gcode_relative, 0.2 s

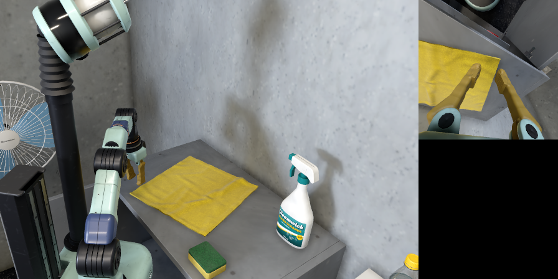R 20 381 85, 5 9 -99, -87 50 0, 30. Camera 365 -579 797, -10 87 -49, 99 15 5

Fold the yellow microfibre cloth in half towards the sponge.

G91 G1 X-9.1 Y9.7 Z-27.9 A-0.2 B0.1 C1.1 S30.3
